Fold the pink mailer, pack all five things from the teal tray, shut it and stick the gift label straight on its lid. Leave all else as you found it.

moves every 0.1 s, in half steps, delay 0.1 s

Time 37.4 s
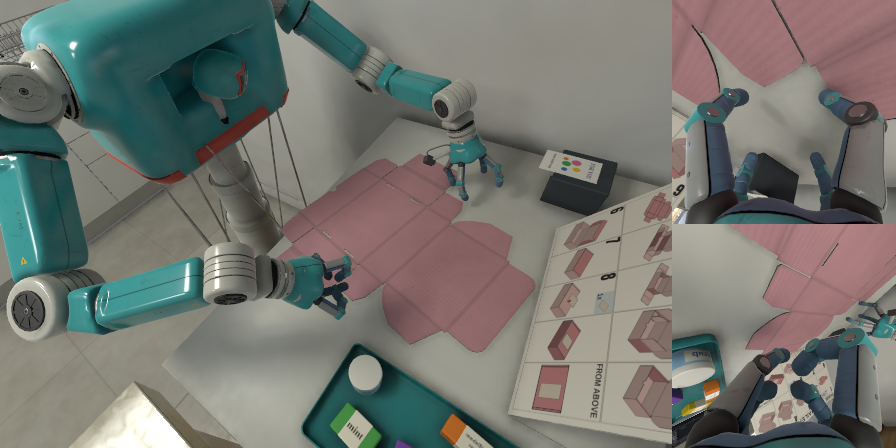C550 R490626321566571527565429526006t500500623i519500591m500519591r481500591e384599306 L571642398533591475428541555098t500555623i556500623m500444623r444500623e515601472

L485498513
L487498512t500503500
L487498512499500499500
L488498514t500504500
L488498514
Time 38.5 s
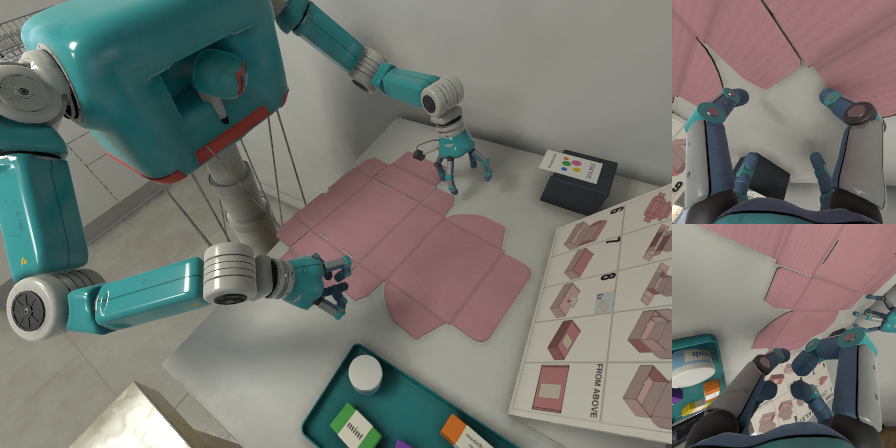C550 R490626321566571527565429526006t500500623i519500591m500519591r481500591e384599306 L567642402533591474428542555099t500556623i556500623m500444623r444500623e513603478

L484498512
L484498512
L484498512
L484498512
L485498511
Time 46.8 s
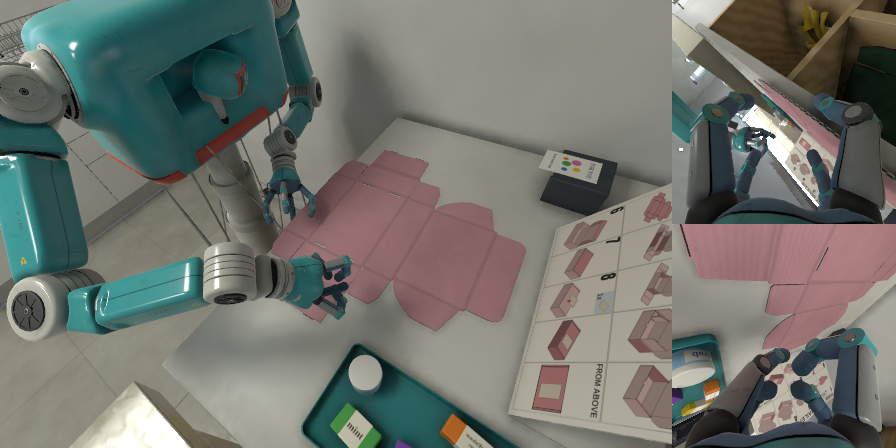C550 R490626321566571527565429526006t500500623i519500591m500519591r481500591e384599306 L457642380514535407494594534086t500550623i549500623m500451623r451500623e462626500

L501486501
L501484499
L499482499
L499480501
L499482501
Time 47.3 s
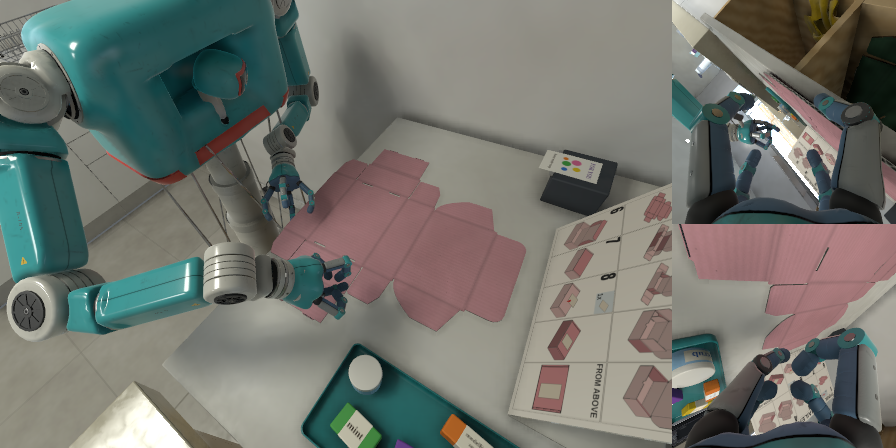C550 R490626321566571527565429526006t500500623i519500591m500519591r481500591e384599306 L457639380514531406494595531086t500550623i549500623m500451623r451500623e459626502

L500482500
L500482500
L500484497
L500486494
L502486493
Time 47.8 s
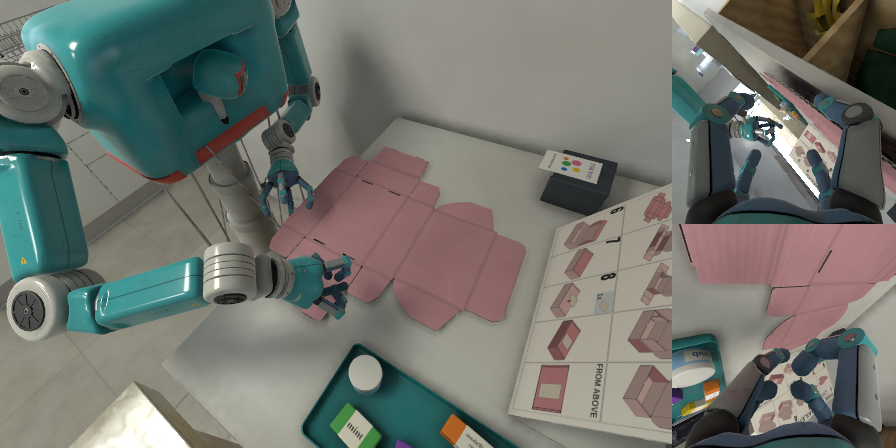C550 R490626321566571527565429526006t500500623i519500591m500519591r481500591e384599306 L457635380514531406494595531086t500550623i549500623m500451623r451500623e461626501

L503486494
L502486493
L502486493
L502486496
L501486499
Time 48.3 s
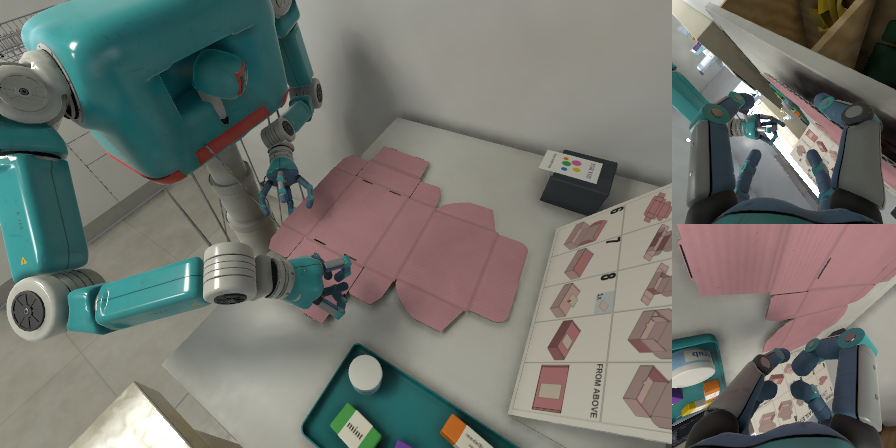C550 R490626321566571527565429526006t500500623i519500591m500519591r481500591e384599306 L458632378514531406494595531086t500550623i549500623m500451623r451500623e462626499

L503484500t500499500
L501484499e512498495
L500484500e512498495
L500484500
L500484500
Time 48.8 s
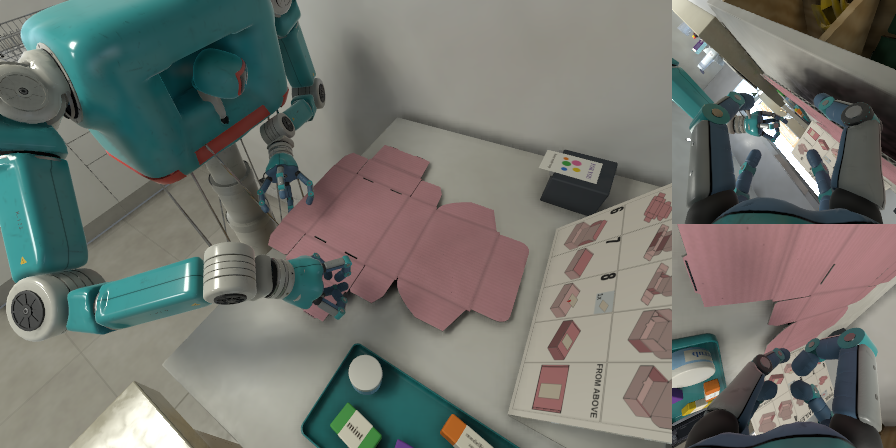C550 R490626321566571527565429526006t500500623i519500591m500519591r481500591e384599306 L459628378514531406494595531086t500550623i549500623m500451623r451500623e465626497

L500482500
hold
hold
L500496500
hold
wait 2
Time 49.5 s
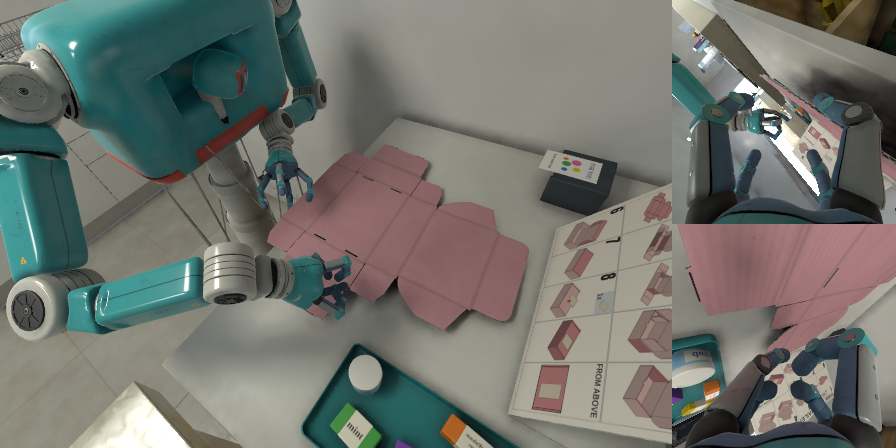C550 R490626321566571527565429526006t500500623i519500591m500519591r481500591e384599306 L459626378514531406494595531086t500550623i549500623m500451623r451500623e465626497

R531514493504506507500
R564532484509514516500
R577538481512516519500 L501498501
R576536479512516519500
R573534479512516519500
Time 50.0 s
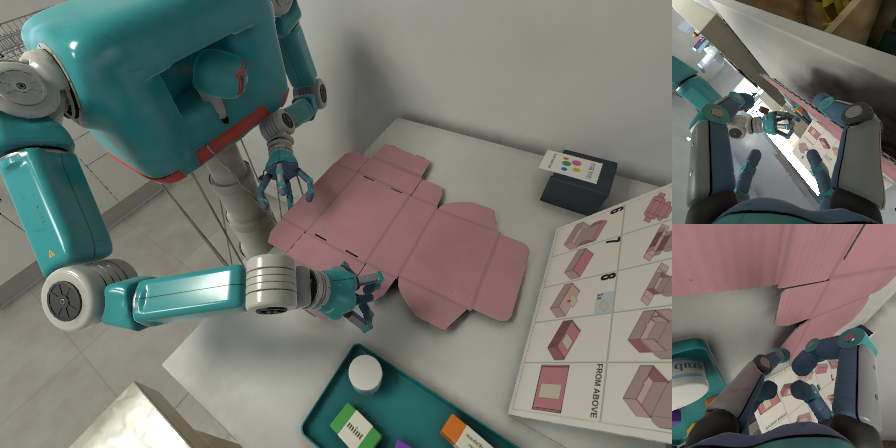C550 R503633317560576526575436515006t500500623i519500591m500519591r481500591e397598308 L459626378514531406494595531086t500550623i549500623m500451623r451500623e465626497

R570534482511514517500
R543530488507510510500
R511526498
R496524498 Lt500499499
R497522500
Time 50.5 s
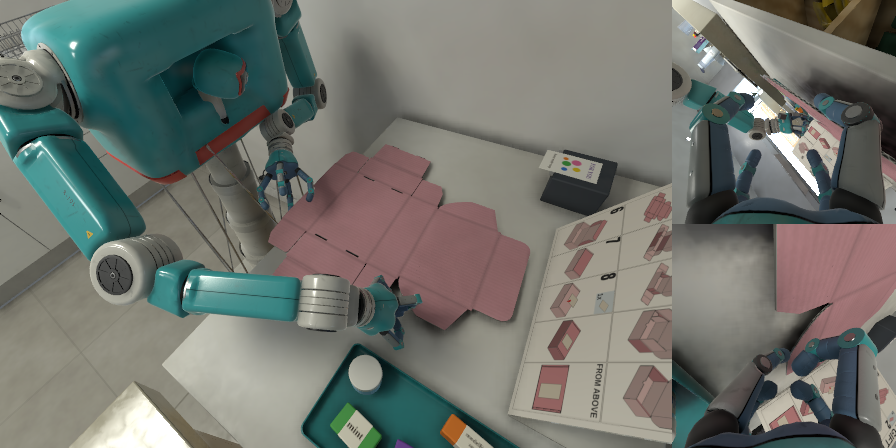C550 R515643314554580527582443504006t500500623i519500591m500519591r481500591e415594316 L459626378514531406494595531086t500550623i549500623m500451623r451500623e465626497

R500522500
R500522500 Lt500499500
R499512501
R499502501
Lt500499501
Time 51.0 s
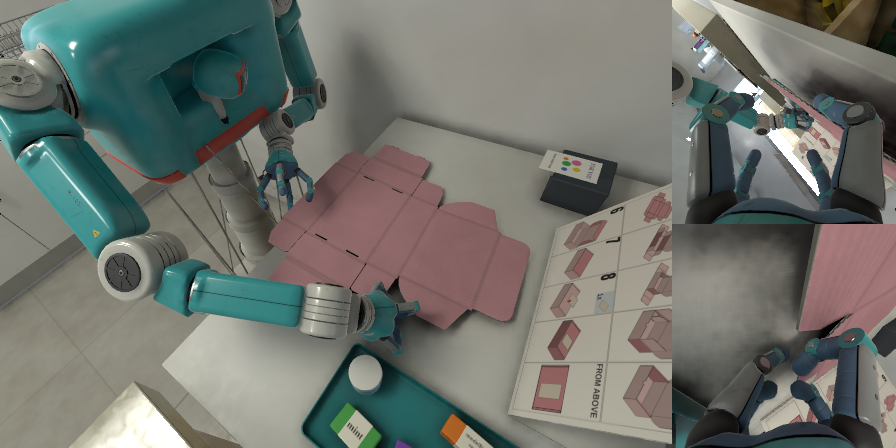C550 R515648314555580526582443504006t500500623i519500591m500519591r481500591e416595318 L459626378514531406494595531085t500549623i549500623m500451623r451500623e465626497

hold
hold
R503494503
R507490505
R510492505
R510494505 Lt500501500
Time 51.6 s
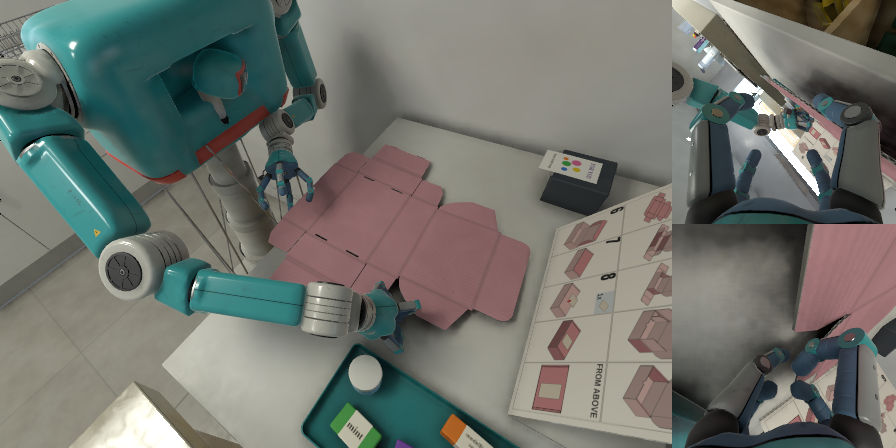C550 R516647315555580526582443504006t500500623i519500591m500519591r481500591e417594318 L459626378514531406494595531085t500549623i549500623m500451623r451500623e465626497

R510496505
R510496505
R508496506
R510496508 Lt500499500
R510496508
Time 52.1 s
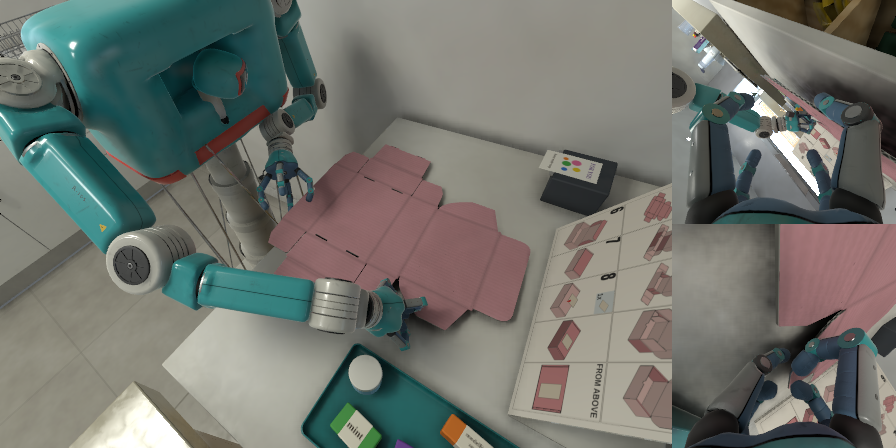C550 R519647316554580526582443504006t500500623i519500591m500519591r481500591e421593320 L459626378514531406494595531086t500550623i549500623m500451623r451500623e465626497

R510496505
R510496505
R510496508
R510496508
R508496506 Lt500498500
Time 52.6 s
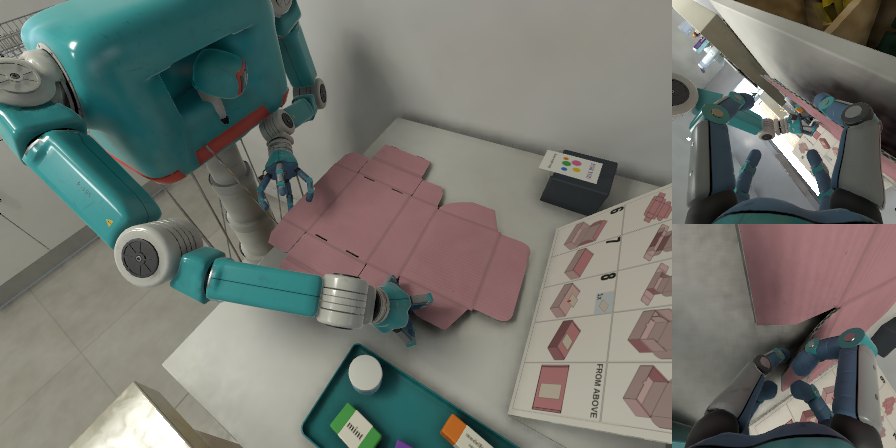C550 R521647318554580526582443504006t500500623i519500591m500519591r481500591e424591322 L459626378514531406494595531086t500550623i549500623m500451623r451500623e465626497

R510496505
R507496505 Lt500498499
hold
hold
hold
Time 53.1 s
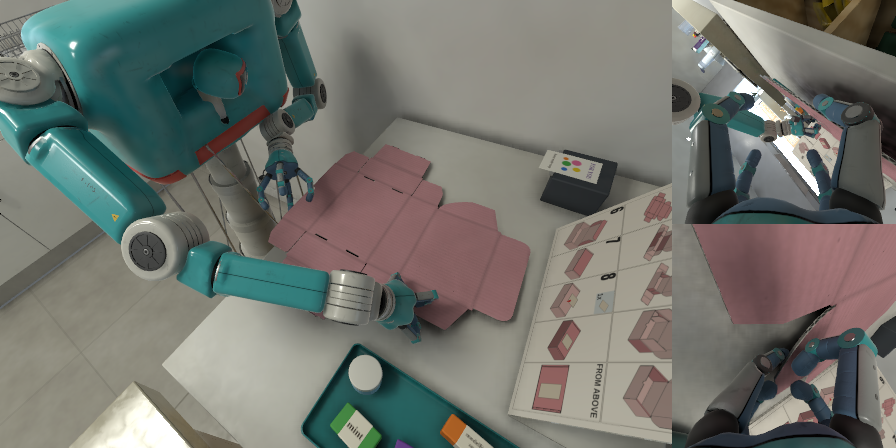C550 R523647319555580526582443504006t500500623i519500591m500519591r481500591e426590323 L459626378514531406494595531085t500549622i549500623m500451623r451500623e465626497

hold
L499504501t500500501
L499514501
L497518503t500500501
L496516501
L497516503
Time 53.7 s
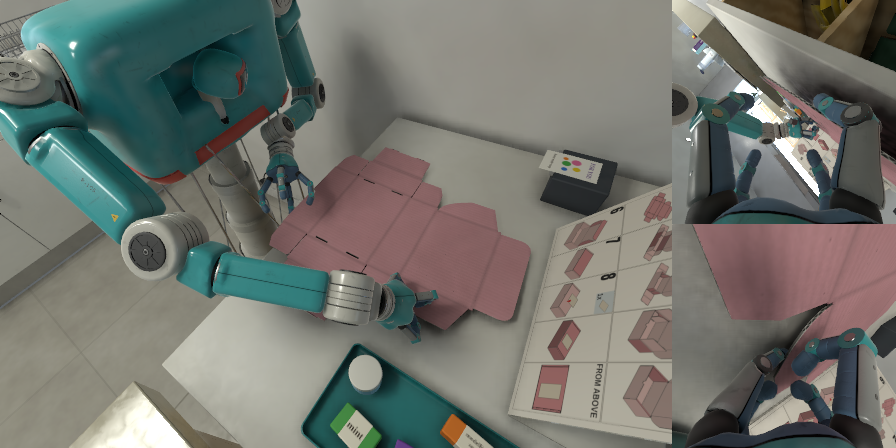C550 R523647319554580526582443504006t500500623i519500591m500519591r481500591e426590323 L459630378514531406494595531085t500549623i549500623m500451623r451500623e464626498

L497516503
L497516503
L494514503
L490508507t500501500
L485502511
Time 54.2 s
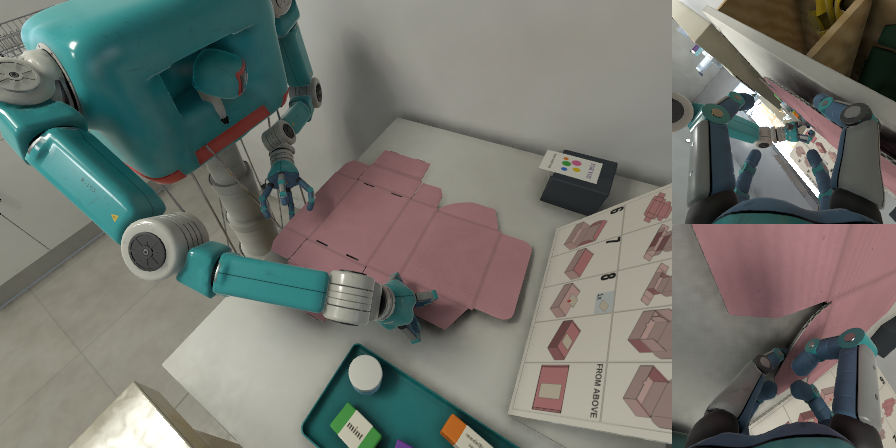C550 R523647319554580526582443504006t500500623i519500591m500519591r481500591e426590323 L458635378514531406494595531085t500549624i549500623m500451623r451500623e462626499

L483498511
L483498511
Rt500500499 L483498511
L487492509501500499500
Rt500501499 L497470503511502501500
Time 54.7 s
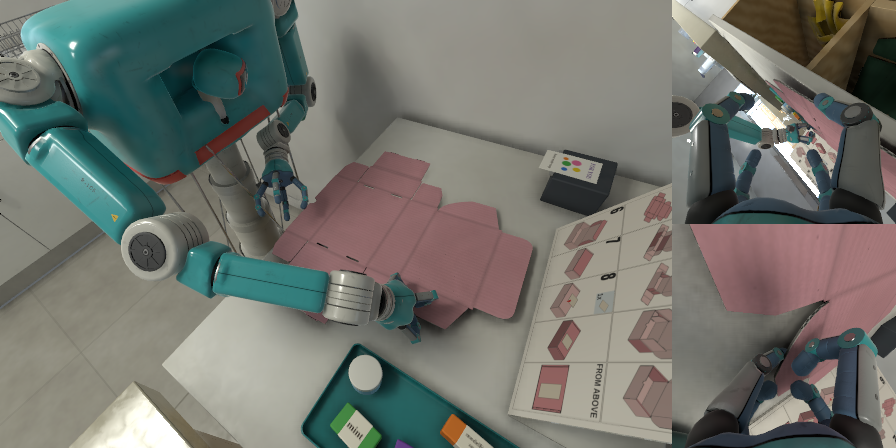C550 R523647319555580526582443504006t500500623i519500591m500519591r481500591e426590323 L453635381514532406495595531086t500550624i549500623m500451623r451500623e457626502

L510452496520502504500
L527462494518496511500
L538484495512486519500e518504473
L544492498509480522500
L544494498509480522500
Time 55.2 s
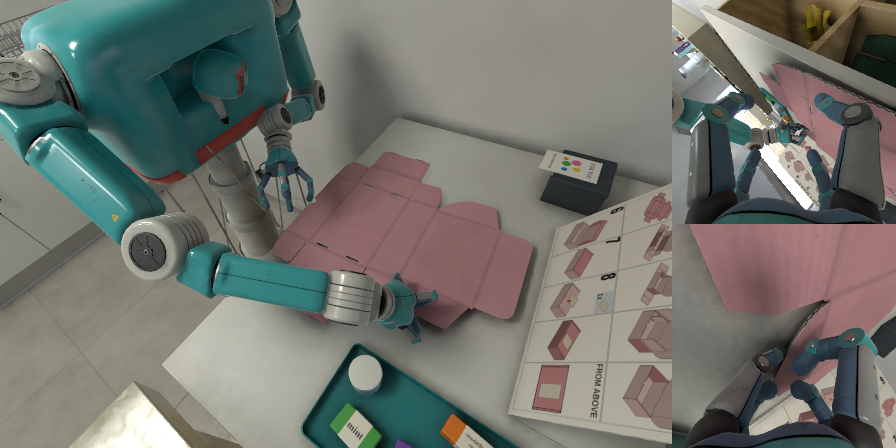C550 R523647319555580526582443504006t500500623i519500591m500519591r481500591e426590323 L460629380516545412483589542086t500550624i549500623m500451623r451500623e464627496

L548496497509478522500
L548496497509478522500
Rt500500501 L547496495510480523500
L546496494509480522500i499500500m500501500r501500500
L538500495506476519500t500495500i493500500m500507500r507500500
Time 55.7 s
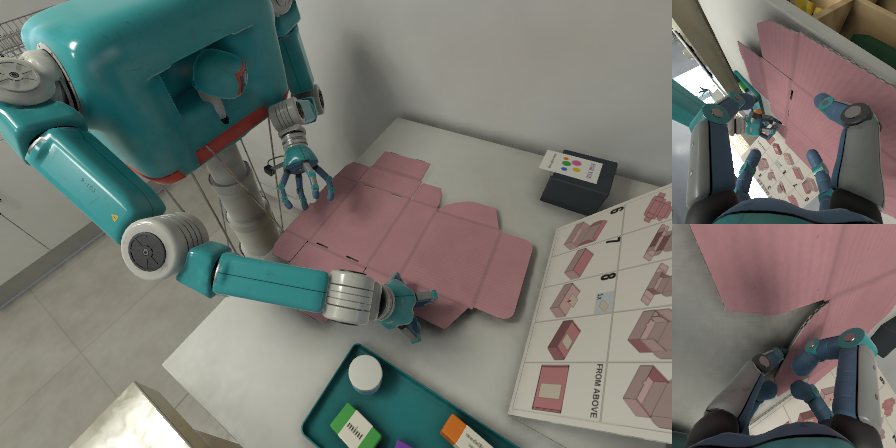C550 R523647319555580526582443504006t500500623i519500591m500519591r481500591e426590323 L473629379521556420456579544086t500550624i549500623m500451623r451500623e464628489

L533504497504472516500t500497500i498500500m500502500r502500500
L530504500504472516500t500494500i492500500m500508500r508500500
Rt500501499 L530504500504472516500t500499500i501500500m500499500r499500500
L530504500502472514500i501500500m500499500
Rt500501499 L528506498502472514500t500500499i502500500m500498500r498500500
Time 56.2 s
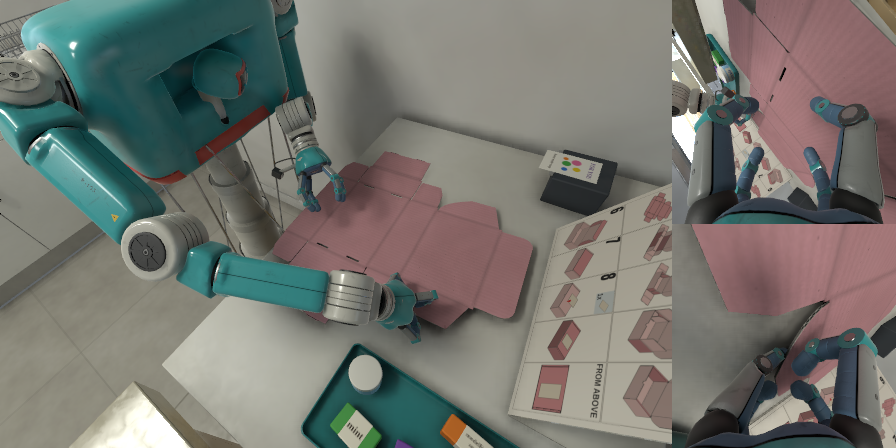C550 R523647319554580526582443504006t500500623i519500591m500519591r481500591e426590323 L483631379532564430433567531077t500545624i545500623m500455623r455500623e456629480

L528506498501472516500
L528506498501472516500i499500500m500501500r501500500
L530506500504472516500t500496500i493500499m500507499r507500499e487498468
L527504500504474513500t500499501i499500500m500501500r501500500e494498470
L518500499501484507500e513498485
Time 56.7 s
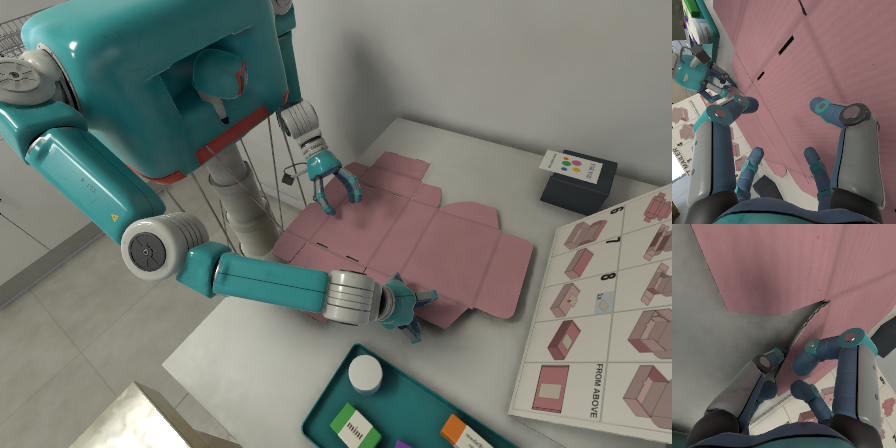C550 R523647319555580526582443504006t500500623i519500591m500519591r481500591e426590323 L491634379538570440419557515073t500544623i543500623m500457623r457500623e452628474

L506498500500494503500t500501500e534500502
L501496501500498500500t500499500i500500499m500500499r500500501e543500509
L508500500501490504500i499500500m500501500r501500500e526498495
L520502498502480511500r501500500e504496478
L521506497501478513500
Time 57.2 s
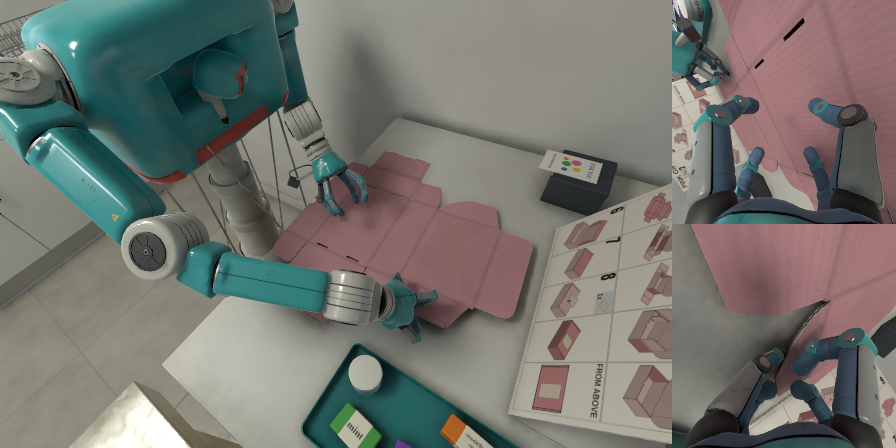C550 R523647319554580526582443504006t500500623i519500591m500519591r481500591e426590323 L495635378541573445415552505073t500543623i543500623m500457623r457500623e458628470

L514510495501480510500
L510512493501482507500
L507510493500484506500
L504506496500490503500
hold
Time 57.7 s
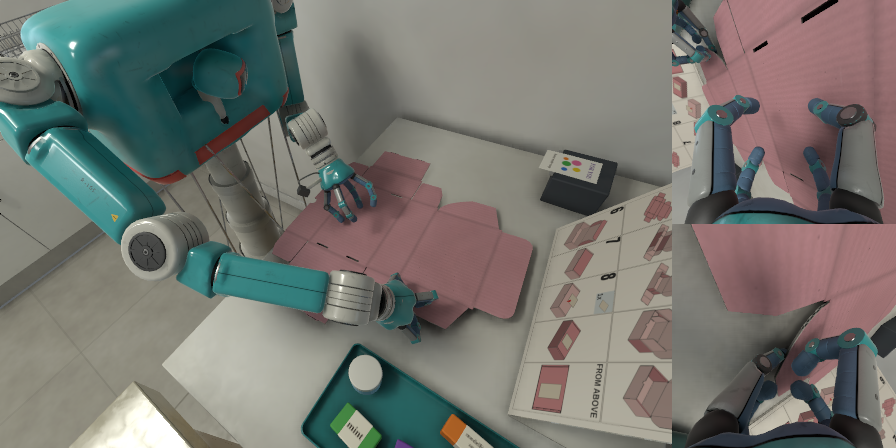C550 R523647319555580526582443504006t500500623i519500591m500519591r481500591e426590323 L498638377544576452411546492072t500543623i543500623m500457623r457500623e455627465

hold
L498502504
L497506508
L497508511
L497508511
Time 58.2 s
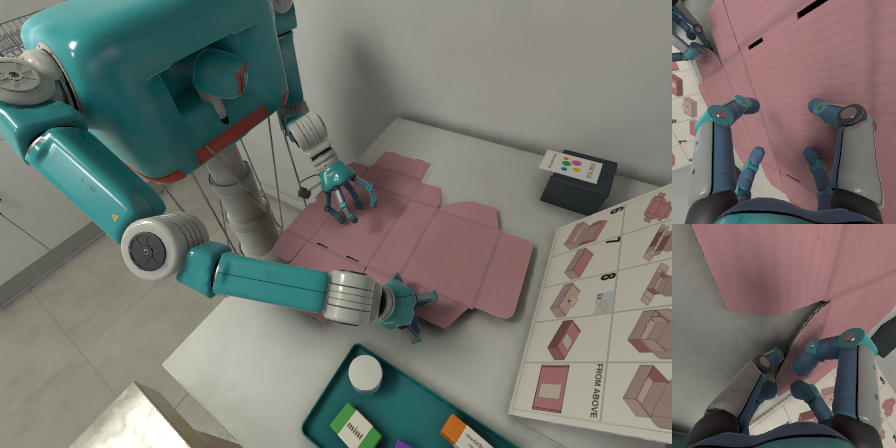C550 R523647319554580526582443504006t500500623i519500591m500519591r481500591e426590323 L498640378544576452411546492072t500543623i543500623m500457623r457500623e454627467

L498506507
hold
Lt500501500
hold
hold
L500502503
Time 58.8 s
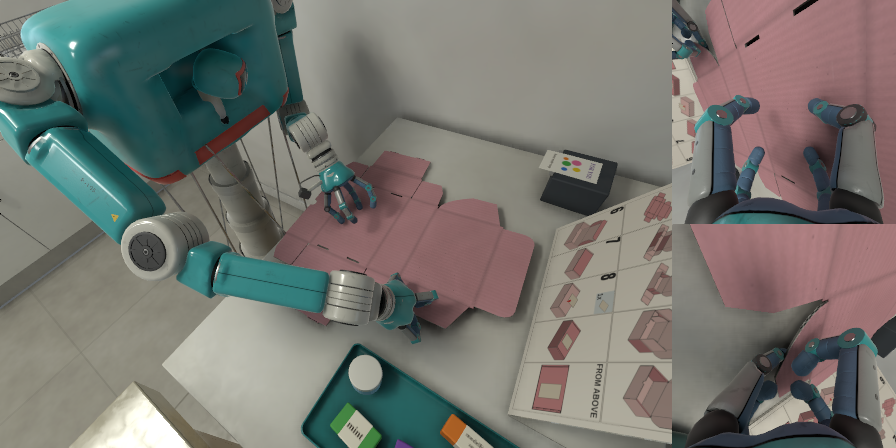C550 R523647319555580526582443504006t500500623i519500591m500519591r481500591e426590323 L497641379544576452411546492072t500543623i543500623m500457623r457500623e454628468

L499506501
L499506501
L499506501t500502500
L501508501
L501508501r499500500
Lt500503500
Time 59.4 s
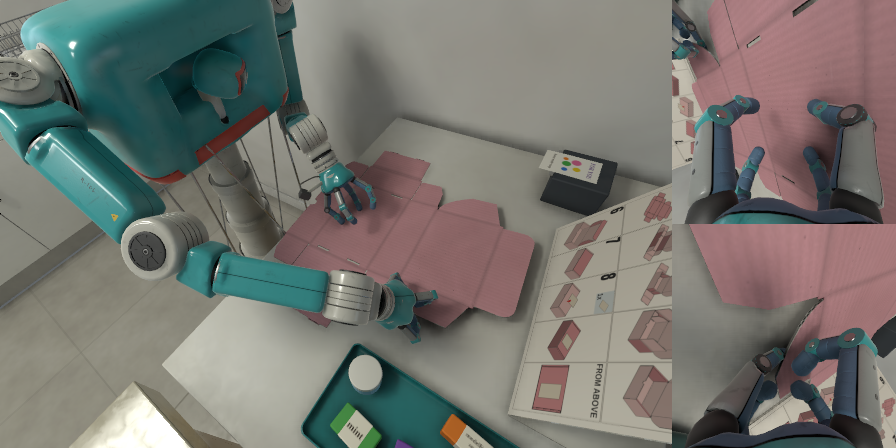C550 R523647319555580526582443504006t500500623i519500591m500519591r481500591e426590323 L497642379544576452411546492071t500542623i543500623m500457623r458500623e454628469

L501510501
Lt500504500r498500500
Lt500504501
hold
Lt500505501r497500501
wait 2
Lt500506501r496500501
hold
Lt500507502
hold
R500494500499500499500 Lr495500502
R500488500491496490500 Lr495500501
R499482501485492481500 L501510501501498499500t500508501
R497476500483492478500 Lr494500501
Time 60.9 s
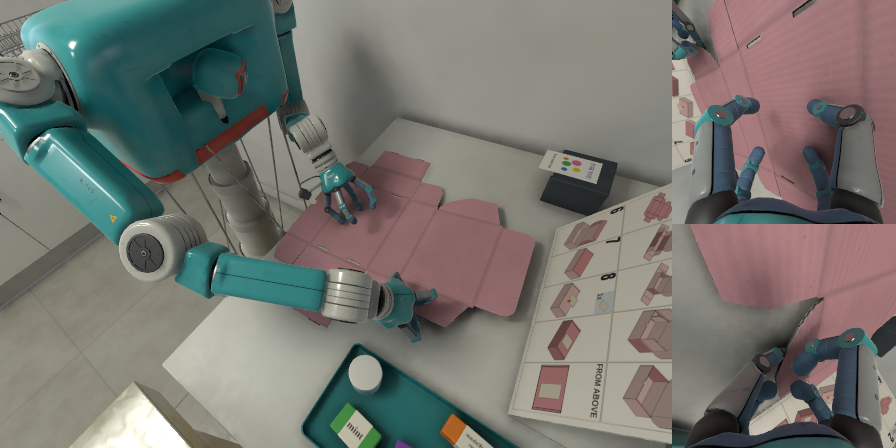C550 R523646319557579525580440507006t500499623i519500591m500519591r481500591e424591322 L497642379543576452411545492071t500541623i543500623m500457623r458500623e454628469

R497474500481492477500t500502499
R496476501481490477500 Lt500509501
R494476503481490477500 Lt500509500r493500500
R493476504480492475500
R493476504480492475500t500503498 Lt500510500
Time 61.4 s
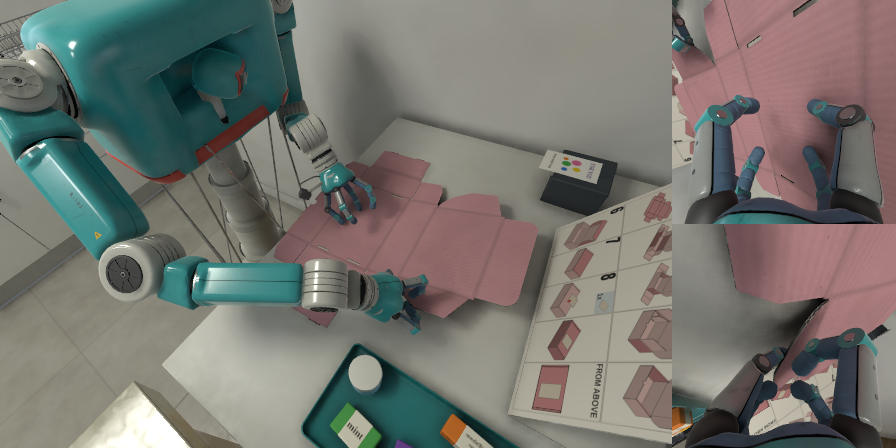C550 R522640319572567516562426527007t500499624i519500591m500519591r481500591e411599318 L497642379543576452411545491071t500542623i543500623m500457623r459500623e454628469

R493476504481492477500t500504498 Lr492500500
R491476505481492477500
R491478505480492478500
R491478505480492478500t500505497 Lt500510501
R491478505481492479500 Lt500511501r491500501
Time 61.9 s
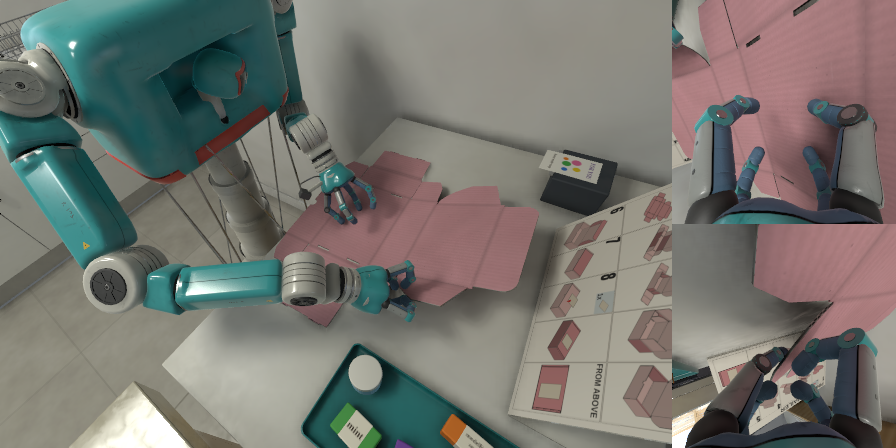C550 R521635320584554511545422544007t500498624i519500591m500519591r481500591e404603317 L497642379544576452411545491071t500542623i543500623m500457623r458500623e454628469

R491478505481492482500
R491478505482490484500t500505497
R490478507484490485500t500505497 L500510500r490500501
R488480508484490488500
R488480508484490488500 Lt500512501
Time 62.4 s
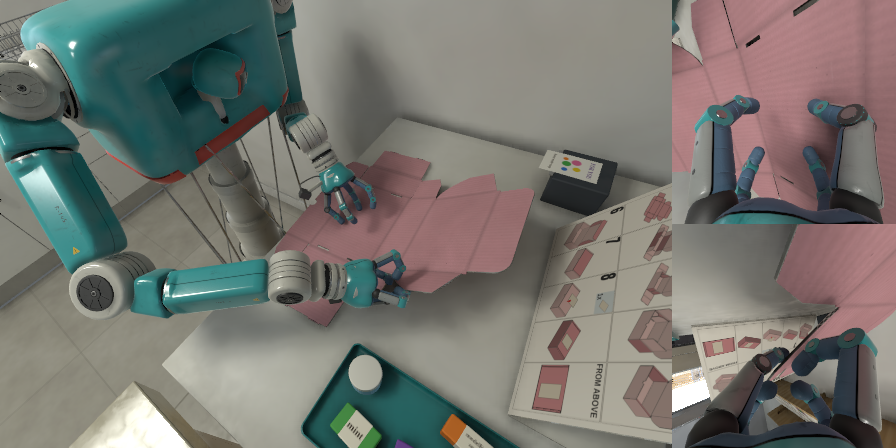C550 R518630321591541510527425560007t500499624i519500591m500519591r481500591e398605315 L497642379544576452411545491072t500542623i543500623m500457623r458500623e454628469

R488478508482490486500t500505497 Lt500512500
R487478509482490486500 Lr490500500
R485480508484492488500
R487482506484492488500t500505497 L500510503r489500500
R491488505489494494500
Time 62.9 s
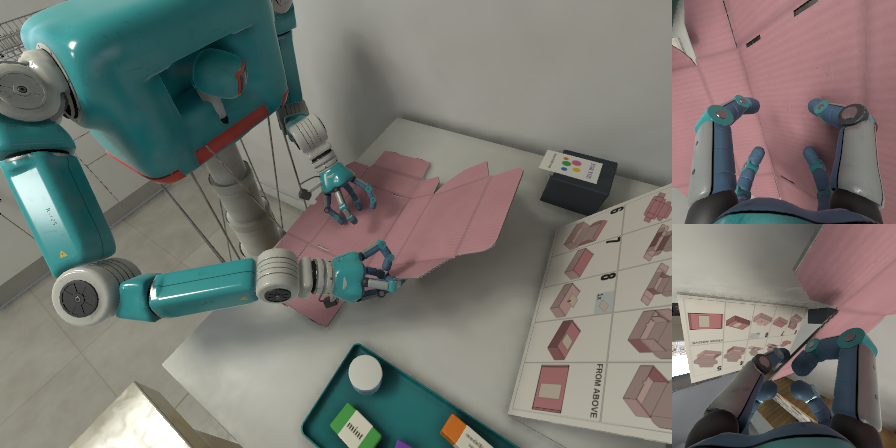C550 R515625323594532512513434574006t500500623i519500591m500519591r481500591e393604313 L497642379544576452411545491072t500542623i543500623m500457623r458500623e454628468

R497494503496498498500t500505497
Lt500511501
Lt500510501
hold
L499510501
Lr490500501
hold
R499494501499500499500
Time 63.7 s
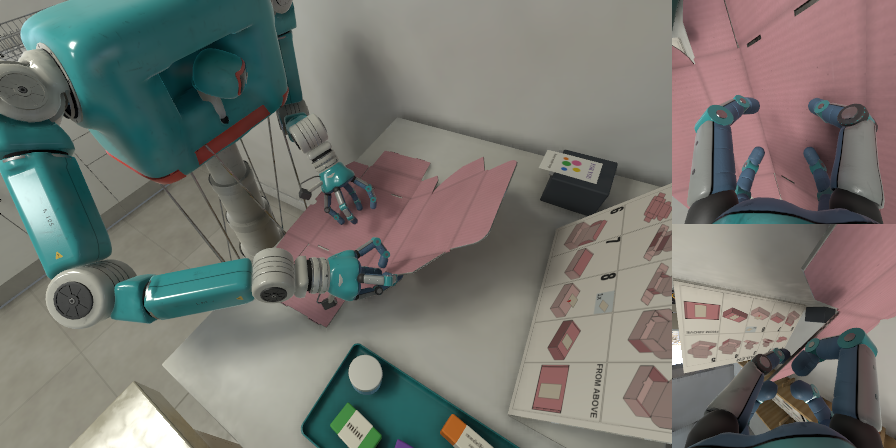C550 R514624324594530513510437577005t500500623i519500591m500519591r481500591e392604312 L498642379544576452411546491073t500543623i543500623m500457623r457500623e454628469

R493488504490496495500 Lt500509501
R488482508481494491500t500504498 Lt500509500
R485480511478494488500
R482480513478494488500
R482482513478494491500
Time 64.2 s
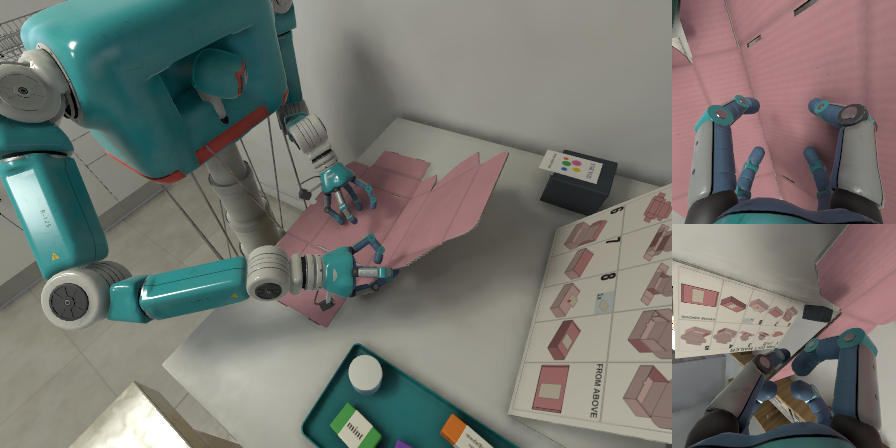C550 R512621325596526513503446584005t500500623i519500591m500519591r481500591e389604312 L497642379544576452411546491073t500543623i543500623m500457623r457500623e454628468

R484482512476494489500 Lt500508500
R482482513476496489500
R482482513476496489500 Lt500508501
R482484513476496489500t500503498
R481486512476496489500 Lt500507501
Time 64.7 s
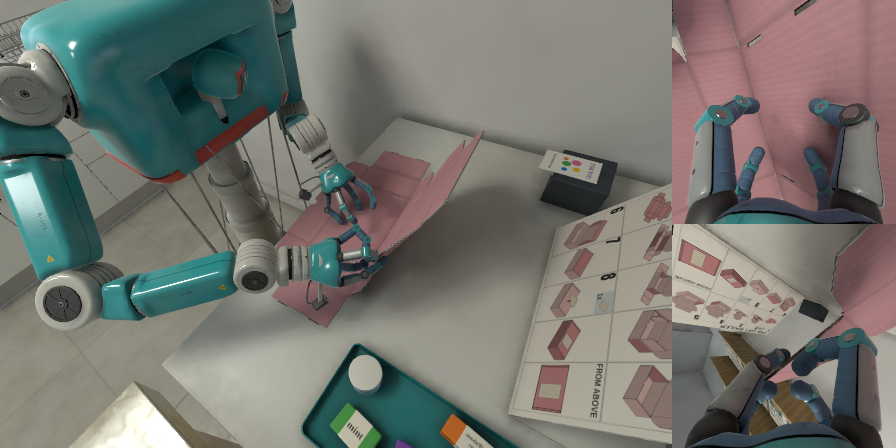C550 R507617328597519512495466594005t500501623i519500591m500519591r481500591e384607313 L497642379544576452412546491073t500543623i543500623m500457623r457500623e454628468

R480486513476498489500
R481486515476498489500
R481488515476498489500
R480490513476498489500 Lr491500500
R478490515476500489500 Lt500506501
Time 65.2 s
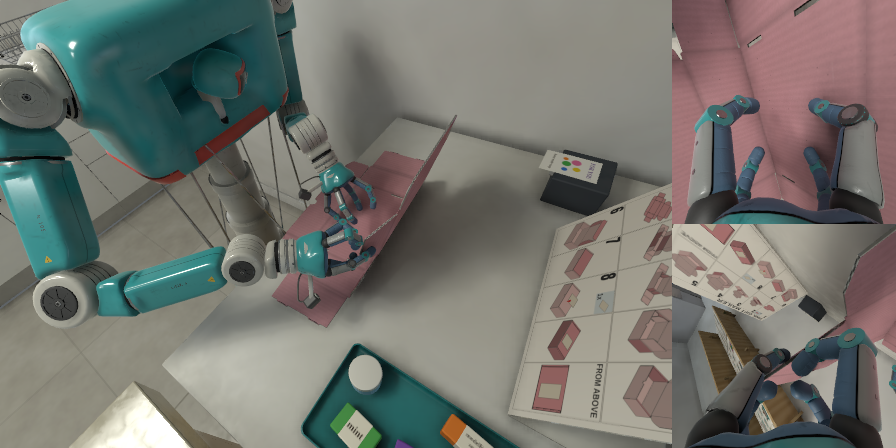C550 R502614332599512511490489599005t500500623i519500591m500519591r481500591e378610316 L497642379544576452412546491073t500543623i543500623m500457623r457500623e454628468

R478490515475502490500
R478490515475502490500
R478492515476500489500t500502498
R478494515478502491500
R478496515476502489500t500502499
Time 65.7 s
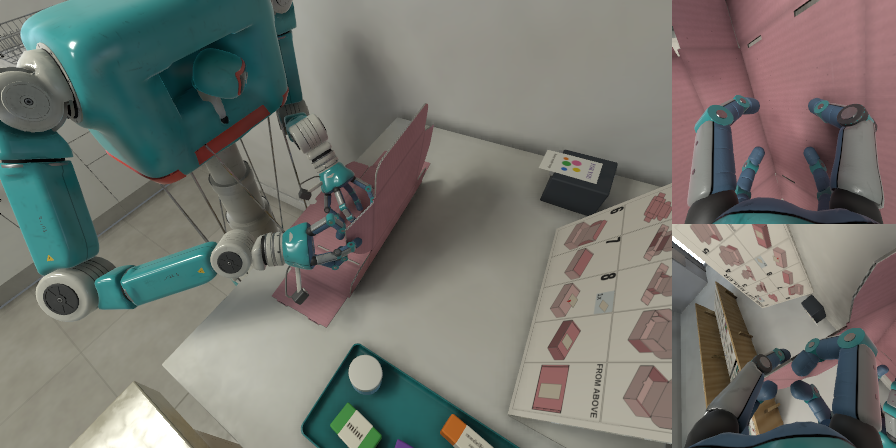C550 R496612336600504508491515598005t500501622i519500591m500519591r481500591e371615322 L497642379544576452411546492072t500543623i543500623m500457623r457500623e454628469

R478498515476504489500
R477498516476504489500 Lt500506500
R475498517476504489500
R475500514476504489500 Lt500505500
R477502516476506489500t500502499
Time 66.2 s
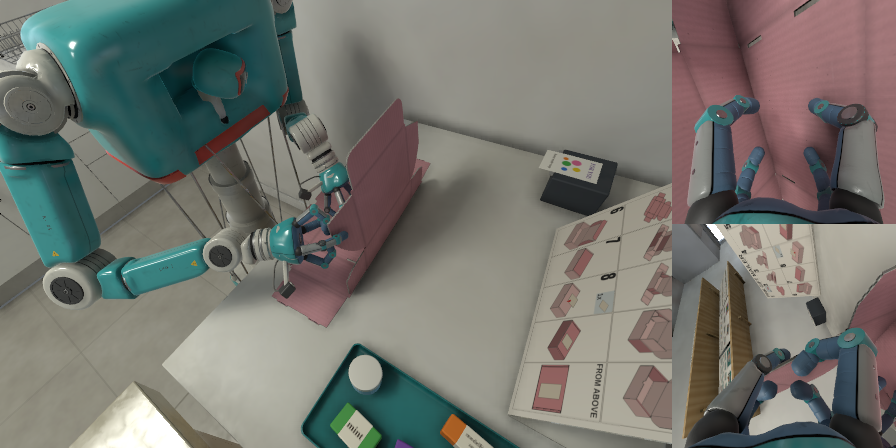C550 R490612340600496505497537593005t500501623i519500591m500519591r481500591e364620332 L497642379544576452411546492073t500543623i543500623m500457623r457500623e454628468

R477502516478506488500 Lr492500500
R478504515482504486500
R480506513487502485500t500501499 Lt500505501
R478510512488502484500
R477512513489500483500t500501500 L500510503
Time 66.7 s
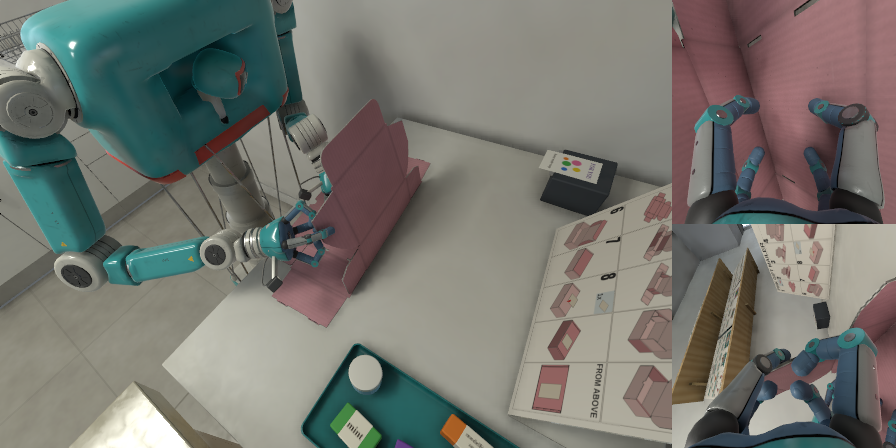C550 R484613343599485503505552585005t500501623i519500591m500519591r481500591e359624343 L497642379544576452412546491072t500543623i543500623m500457623r457500623e454628468

R478512512489500483500t500501500
R481510512491500484500
R490506507495500491500
R496502501
hold
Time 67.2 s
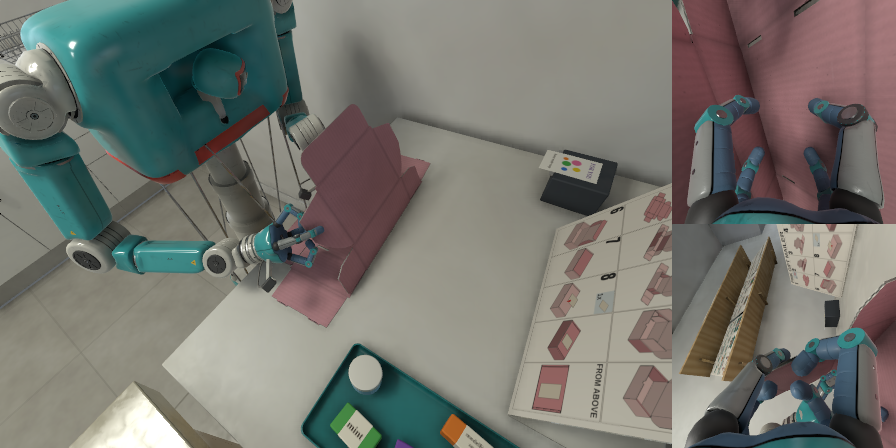C550 R479616346596472504513558581005t500500623i519500591m500519591r481500591e357626354 L497642379544576452411546491072t500543623i543500623m500457623r457500623e454628469

Rt500501499
hold
Lr493500501
hold
Rt500501500 Lt500504501
R501496499t500501500
R512490495505500509500t500501500
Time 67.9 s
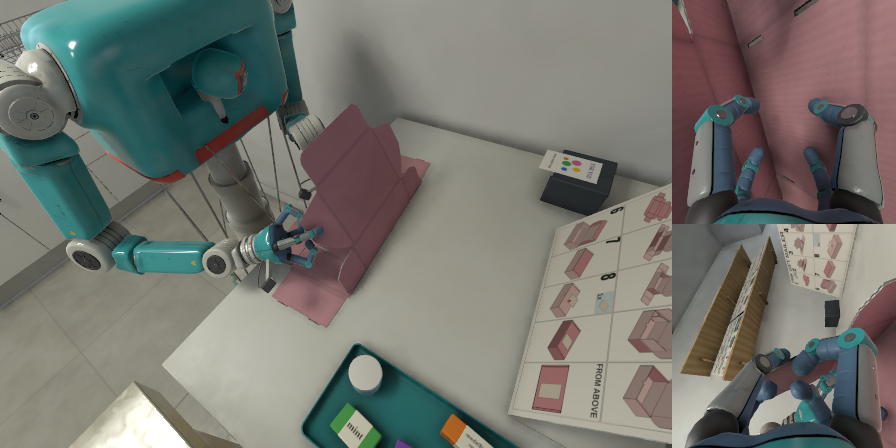C550 R479617346596472504513558581006t500500623i519500591m500519591r481500591e356626354 L497642379544576452411546491072t500543623i543500623m500457623r457500623e454628469

R522482488511500517500t500500499
R526480487512500519500 Lr493500500
R526484487513500520500
R525486486516498518500
R525488483520496516500t500501500 Lt500504500
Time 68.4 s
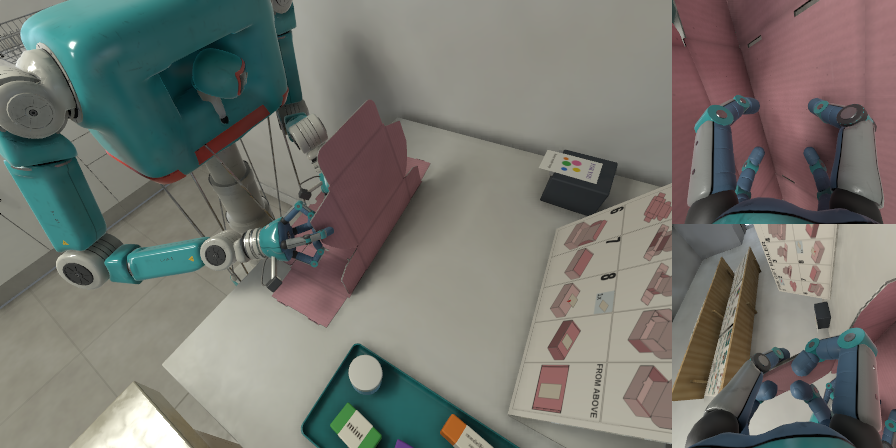C550 R486613342599488503503549587006t500500623i519500591m500519591r481500591e361623340 L497642379544576452411546491072t500543623i543500623m500457623r457500623e454628469

R526490481525494515500
R529492481526494514500
R529496481528494513500t500501500
R528496483528494513500
R526498484528496513500 Lr494500501
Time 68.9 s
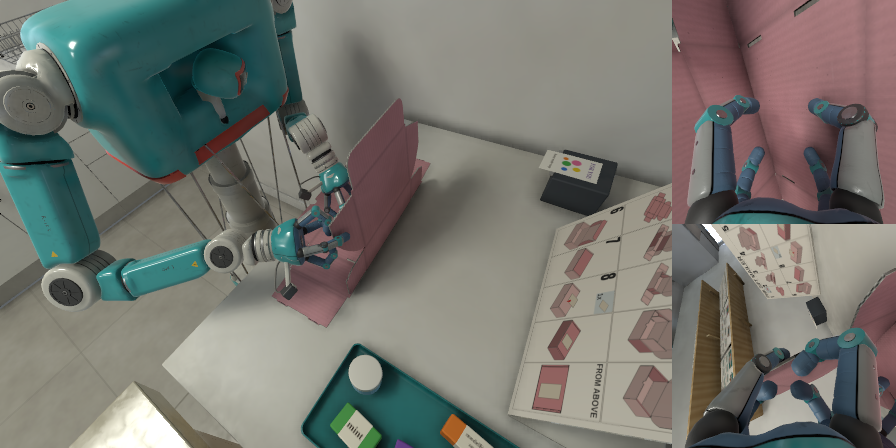C550 R492612338600499506494528596006t500500623i519500591m500519591r481500591e367618328 L497642379544576452411546491072t500543623i543500623m500457623r457500623e454628469

R526500484529498514500
R526502484529498514500
R523502484526498511500
R515500489517498506500
hold
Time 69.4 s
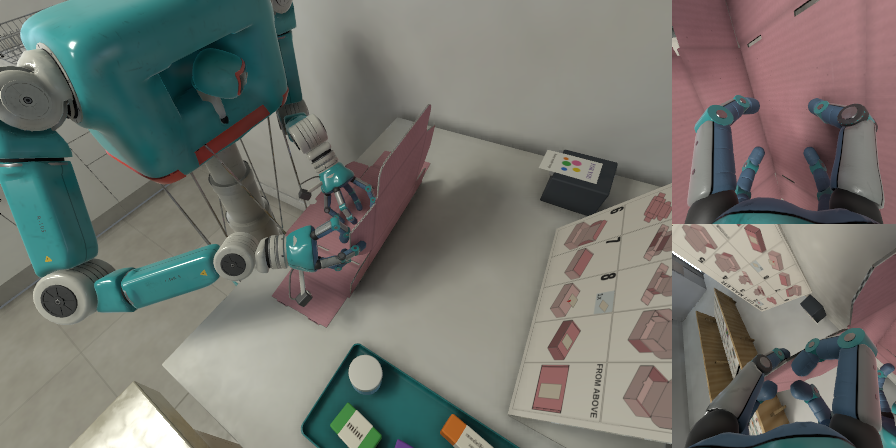C550 R499613334599508510490501599006t500500623i519500591m500519591r481500591e375612318 L497642379544576452412546491072t500543623i543500623m500457623r457500623e454628468

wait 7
Lt500504501
hold
hold
Lr495500501
hold
hold
hold
hold
hold
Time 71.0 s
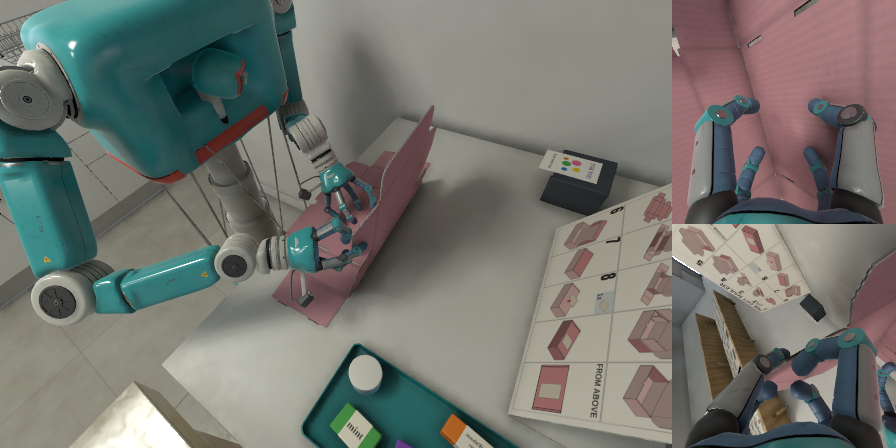C550 R499614334599508510490501599006t500500623i519500591m500519591r481500591e375612317 L497642379544576452411546491072t500543623i543500623m500457623r457500623e454628469

Lr495500500
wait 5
Lt500505500
hold
hold
hold
hold
Rt500500499
hold
hold
hold
Rt500501500 Lr496500501
hold
hold
hold
Lt500505501
